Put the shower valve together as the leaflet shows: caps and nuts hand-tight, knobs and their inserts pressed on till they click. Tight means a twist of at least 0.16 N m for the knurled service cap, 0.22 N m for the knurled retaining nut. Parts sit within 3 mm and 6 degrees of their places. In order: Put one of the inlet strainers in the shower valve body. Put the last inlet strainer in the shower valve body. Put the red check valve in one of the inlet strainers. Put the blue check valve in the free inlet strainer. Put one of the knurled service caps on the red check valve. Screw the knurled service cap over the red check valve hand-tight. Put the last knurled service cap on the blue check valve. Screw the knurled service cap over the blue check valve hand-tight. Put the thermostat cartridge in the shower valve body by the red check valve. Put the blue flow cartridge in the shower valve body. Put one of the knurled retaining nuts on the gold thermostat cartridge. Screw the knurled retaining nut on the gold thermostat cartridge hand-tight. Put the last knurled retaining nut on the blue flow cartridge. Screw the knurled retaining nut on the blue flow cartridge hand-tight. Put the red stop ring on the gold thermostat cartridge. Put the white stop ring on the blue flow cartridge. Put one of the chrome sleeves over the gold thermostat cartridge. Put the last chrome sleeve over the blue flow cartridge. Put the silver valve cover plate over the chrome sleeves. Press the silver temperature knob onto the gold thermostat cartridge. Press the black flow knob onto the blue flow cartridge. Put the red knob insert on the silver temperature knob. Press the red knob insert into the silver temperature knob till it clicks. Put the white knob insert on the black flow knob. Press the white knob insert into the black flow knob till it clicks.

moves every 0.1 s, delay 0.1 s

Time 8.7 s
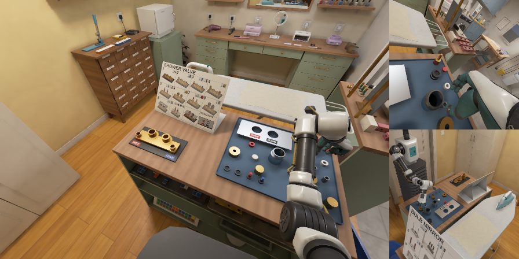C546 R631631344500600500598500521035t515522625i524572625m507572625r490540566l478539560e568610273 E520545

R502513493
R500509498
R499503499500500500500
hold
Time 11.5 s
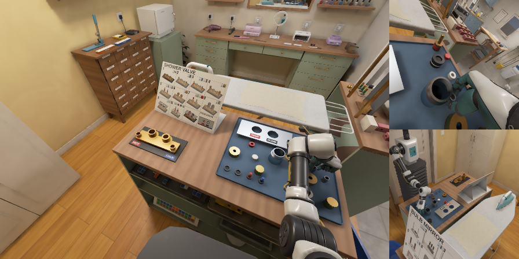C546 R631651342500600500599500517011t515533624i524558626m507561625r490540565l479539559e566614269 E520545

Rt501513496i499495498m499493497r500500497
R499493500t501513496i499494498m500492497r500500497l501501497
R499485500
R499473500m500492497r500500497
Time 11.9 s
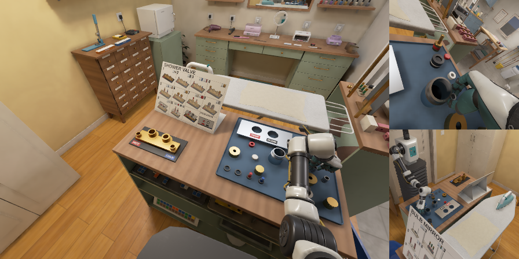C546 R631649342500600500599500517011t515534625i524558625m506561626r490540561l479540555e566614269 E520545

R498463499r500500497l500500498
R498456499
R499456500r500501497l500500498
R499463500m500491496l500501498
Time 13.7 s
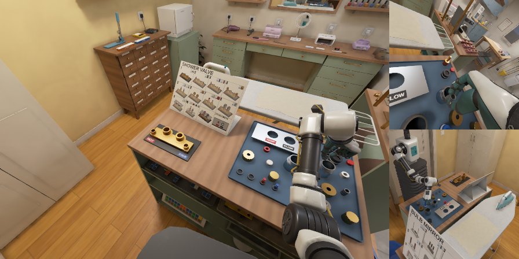C546 R631627342500600500599500517011t515534625i524558625m507561626r490542556l478542551e570609272 E520545

B495517561
B495518566
B495519571
B494521576
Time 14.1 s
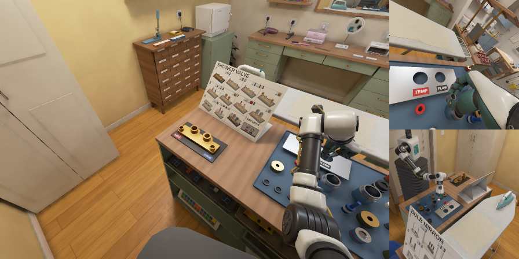C546 R631627342500600500599500517011t515534625i524558625m507561626r490542556l478542551e568609274 E520545

B493522579
B493522580
B494523583
B494523583
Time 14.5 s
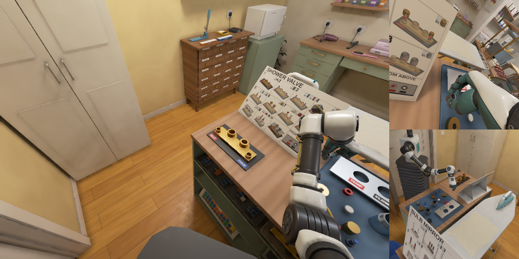C546 R631627342500600500599500517011t515534625i524558625m507561626r490542556l478542551e568609274 E520545

B493522581
B493521579
B494521577
Rt501512496i499495498m499490495r500501500 B494520574
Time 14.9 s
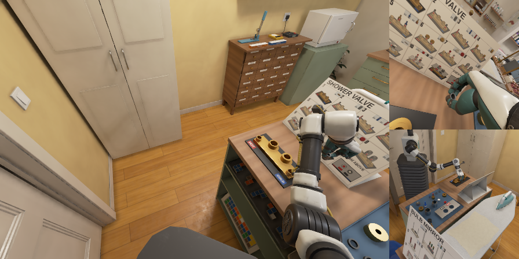C546 R631627342500600500599500517011t515534625i524558625m507561626r490542556l478542551e568609274 E520545

B495519568
B495518564
B496515556
Rm500492497 B497513549
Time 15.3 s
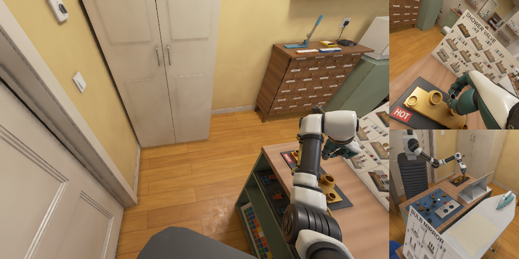C546 R631627342500600500599500517011t516533625i524558625m506560624r490543556l478542551e569609273 E520545

B497512543
B497510535
B498507525
B499504516
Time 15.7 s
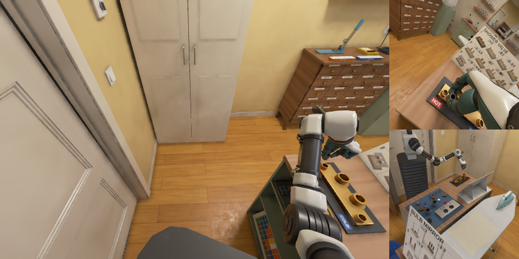C546 R631627342500600500599500517011t516533625i524558625m507560625r490543556l478542551e569609273 E520545

B500502508
hold
hold
hold
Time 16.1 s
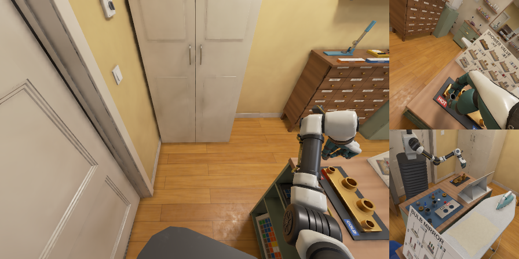C546 R631627342500600500599500517011t516533625i524558625m507560625r490543556l478542551e568609274 E520545

hold
hold
hold
hold
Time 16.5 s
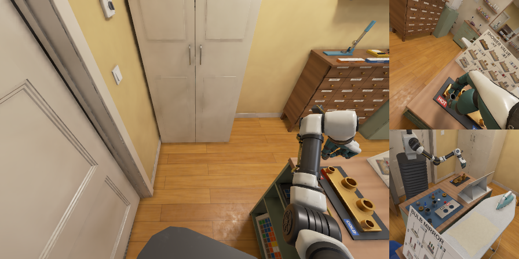C546 R631627342500600500599500517011t516533625i524558625m507560625r490543556l478542551e568609274 E520545

R508498495500497500500
R518498491500495500500
R530499486500492500500
R534503483500490500500
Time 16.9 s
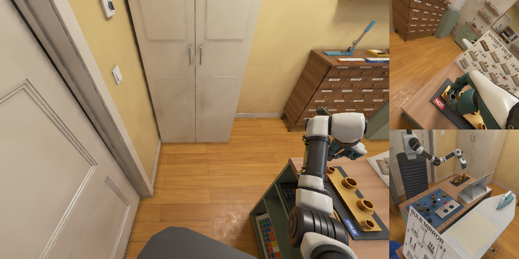C546 R640628339500600500597500525011t516533625i524558625m507560625r490543556l478542551e574609271 E520545

R530510485500490499500
R520517489500493499500
R509520495
R503517498
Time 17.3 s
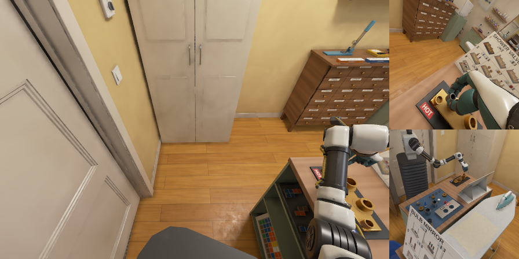C545 R647633335500600500595500533011t516533625i524558625m507560625r490543556l478542551e580611265 E520545

R499511500
R499505499
R499501499
R499500499
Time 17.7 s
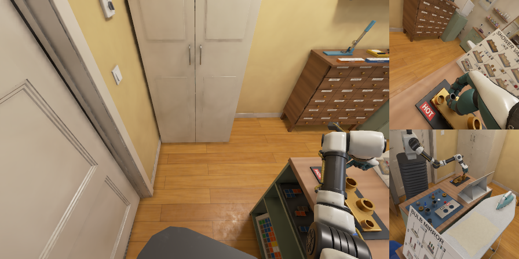C546 R647637335500600500595500533011t516533625i524558625m507560625r490543556l478542551e580612263 E520545

hold
hold
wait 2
R494501504502500500500
R490504508503500501500
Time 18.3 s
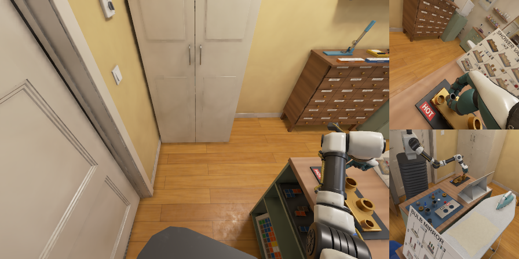C546 R647638336500600501595500533011t516533625i524558625m507560625r490543556l478542551e579612264 E520545

R490507508
R494509504
R497512501
R498513500
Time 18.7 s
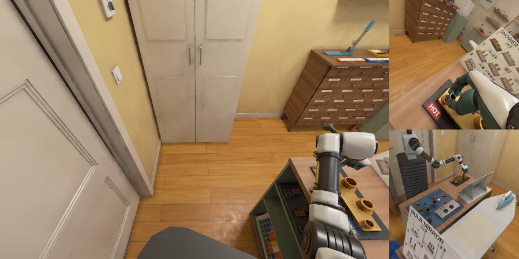C546 R644641338499600502595500533011t516533625i524558625m507560625r490543556l478542551e577613264 E520545

R498509499t500514496m499491496
hold
Rt500515496
R498498500
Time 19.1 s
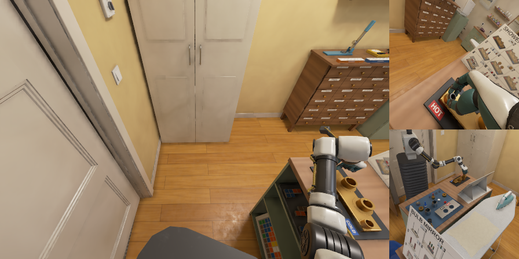C546 R644644338499600502595500533011t516533625i524558625m506560625r490543556l478542551e577613264 E520545

hold
Rt500507498i499497499m500495498
R499498500500499500500t500500499i500499500m500499500
Rt500498500i500502500m500502500
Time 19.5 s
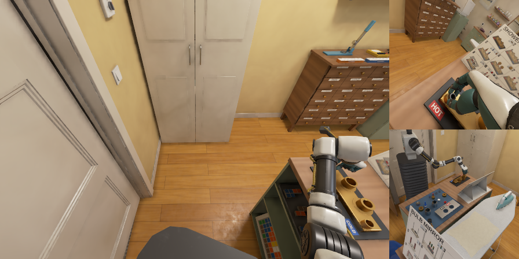C546 R644644338499600502595500533011t516533625i524558625m506560625r490543556l478542551e577613264 E520545

Rt500496500i500504500m500504500
R498494499t500490500i500511500m500510500r500499502l500499501
R498485499m500511500r500498504l501498505
R499475499t500495499m500505500r500499503l500499504
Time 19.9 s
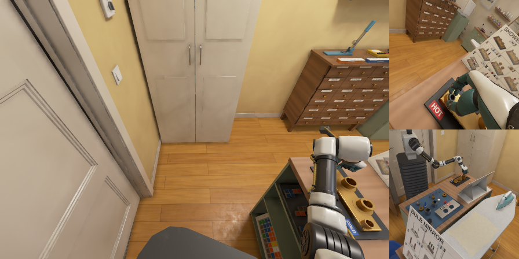C546 R644644338499600502594500533025t516526625i524566625m506567625r490542557l478541551e577613264 E520545

R500468499499501499500r500499506l501498504
R499468499l500499504
R499473500498500500500t499500500r500499505l501499504
R498483500r500500502
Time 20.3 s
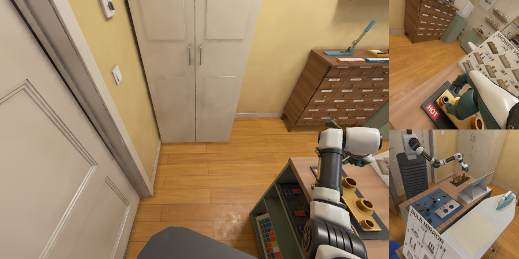C546 R644633338500600501594500533031t516524624i524570625m506570625r490541563l478539557e578610267 E520545

R499490500r500500502
Rl500500501
R499498499
hold
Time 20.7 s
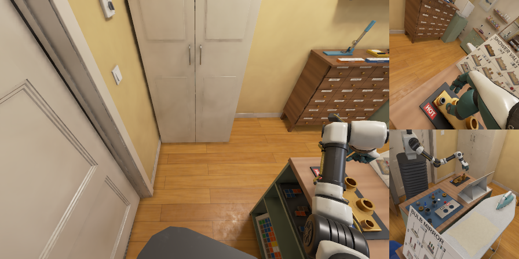C546 R644630338499600500594500533032t515523624i524570625m506570625r490540566l478539559e579609267 E520545

E498500
E482502
E453505
E418509
E389512
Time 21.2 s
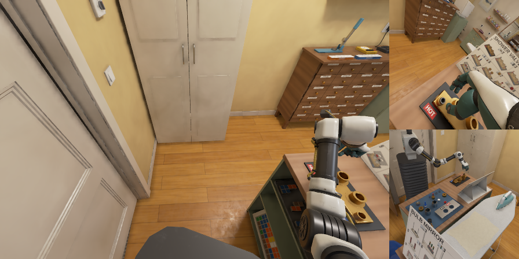C546 R632630353500600500590500543032t515523624i524570625m506570625r490540566l478539559e574609276 E514546

E376513
E380513
E401510
E435507
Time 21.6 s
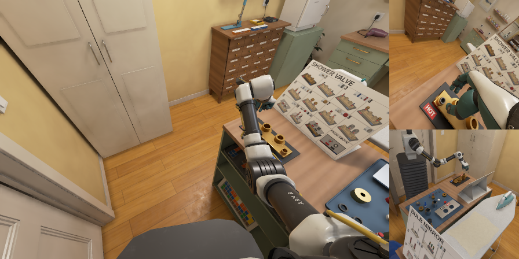C549 R555629402500600500558500582032t515523624i524570625m506570625r490540566l478539559e543608306 E485549

hold
hold
hold
hold
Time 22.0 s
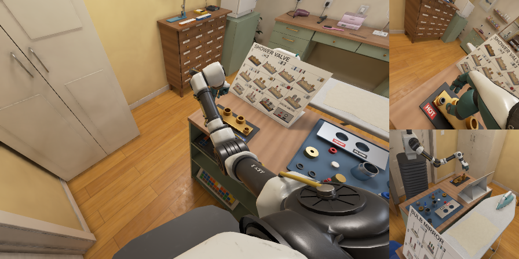C550 R526628409500600500544500590032t515523624i524570625m506570625r490540566l478539559e530608312 E475550

hold
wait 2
B500499496
B499497489
B497495479
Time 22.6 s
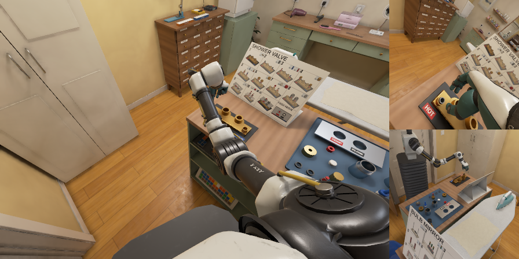C550 R526628409500600500543500590032t515523624i524570625m506570625r490540566l478539559e530608312 E475550

B495492469
B494490459
B493488451
B492486443
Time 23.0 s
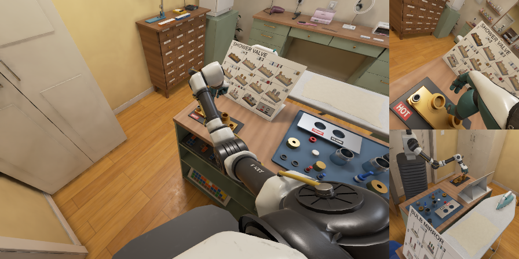C550 R526628409500600500543500590032t515523624i524570625m506570625r490540566l478539559e530608312 E475550

B491484436
B491484431
B490483426
B489481423
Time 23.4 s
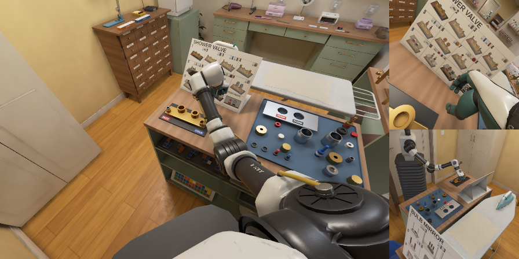C550 R526628409500600500543501590032t515523624i524570625m506570625r490540566l478539559e530608312 E475550

B488480420
B488481419
B488481420
B489481421
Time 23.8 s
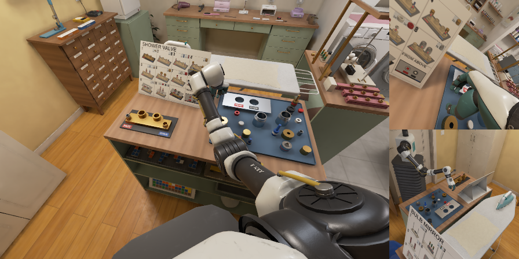C550 R526628409499600500543501590032t515523624i524570625m506570625r490540566l478539559e529608312 E475550

B489482424
B489483428
B490483431
B492485438
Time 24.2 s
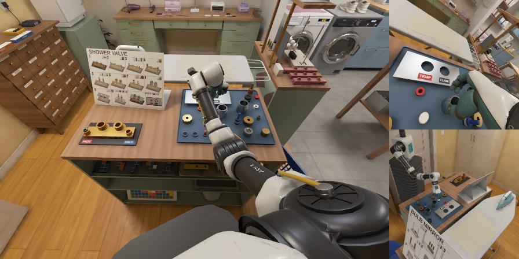C550 R526628409499600500543500590032t515523624i524570625m506570625r490540566l478539559e529608312 E475550

B493487445
B493489452
B494491462
B496493471
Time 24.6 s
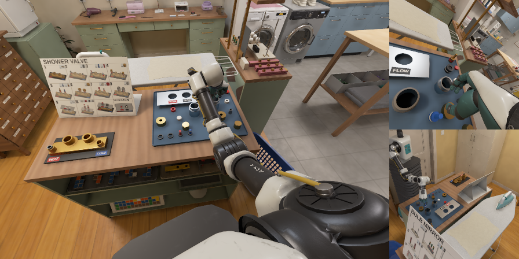C550 R526628409499600500543501590032t515523624i524570625m506570625r490540566l478539559e529607312 E475550

B498495481
B499497491
hold
hold
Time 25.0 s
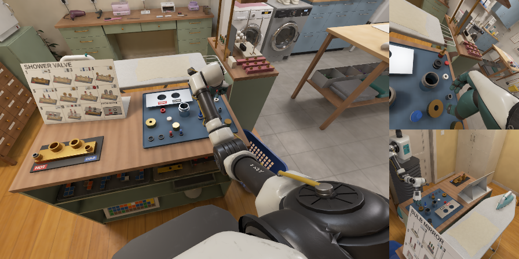C550 R526628409499600500543500590032t515523624i524570625m506570625r490540566l478539559e529607312 E475550

hold
hold
hold
R509498501500496500500t500499500i500502500m500502500
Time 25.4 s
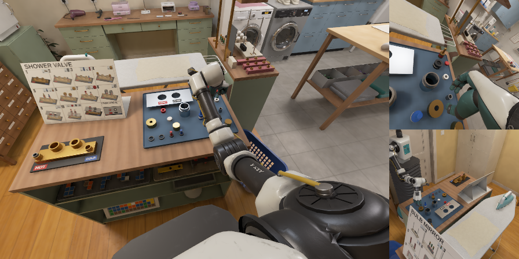C550 R526628409500600500543500590032t515523624i524570625m506570625r490540566l478539559e530608312 E475550

R518499504500491500500
R528503507500487500500
R530509508501485500500t500499500
R523520506501489500500
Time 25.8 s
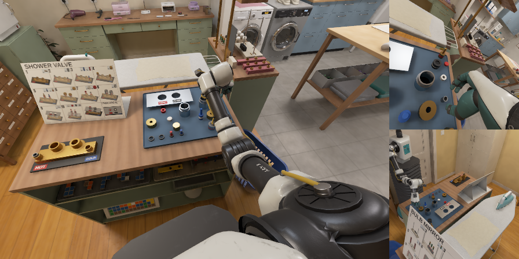C550 R535630412500600500529500596034t515522624i524572625m506572625r490540566l478539559e540608313 E475550

R513530502500494500500
R504529500
R500522499501499500500
R498511499
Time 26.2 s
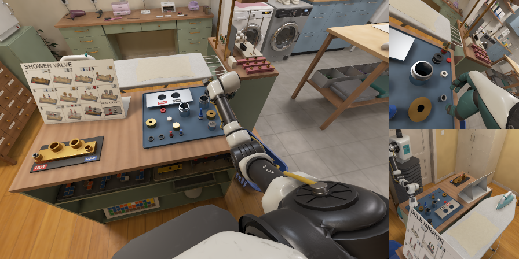C550 R538641413500600500523501597035t515522624i524572625m506572625r490540566l478539559e543610311 E475550

R499504498
R500500498
hold
R500498499
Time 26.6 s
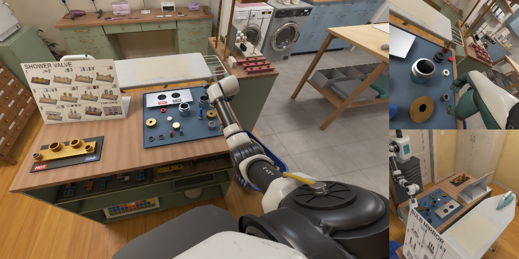C550 R538643413500600500523500597035t515522624i524572625m506572625r490540566l478539559e543610310 E475550

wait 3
R496506500
R494513502500500499500
R494516501
R497512500
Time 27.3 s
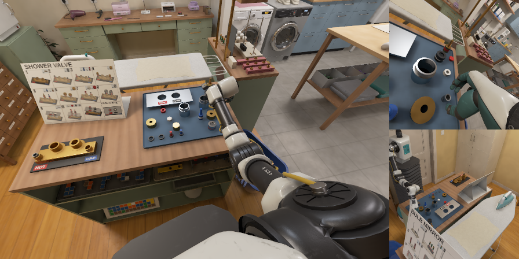C550 R537647414500600500523500597035t515522624i524572625m506572625r490540566l478539559e541610311 E475550

R499507498500500500500
hold
hold
Rt500505500i500495500m500496500
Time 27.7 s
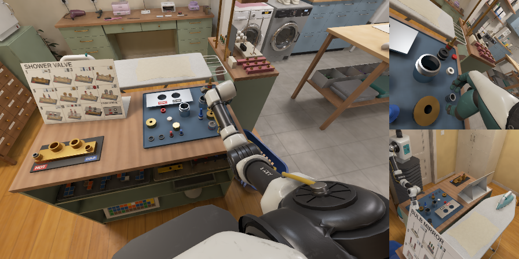C550 R537650413500600500523500597035t515522624i524572625m506572625r490540566l478539559e541611310 E475550

hold
Ri500495500m500496500
Rt500504500i500495500m500496500
Rt500504500i500495500m500496500
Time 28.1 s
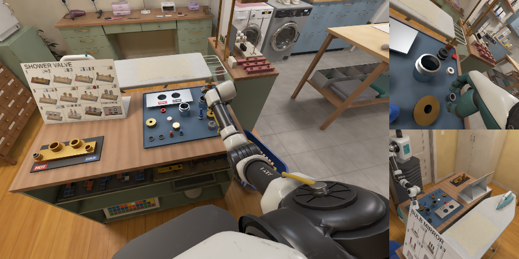C550 R537650413500600500523500597024t515527624i524566625m506567625r490540566l478539559e541611310 E475550

Ri500495500m500496500
Rt500504500i499494500m500496500
Rt500504500i500494500m500496500
Ri500494500m500496500
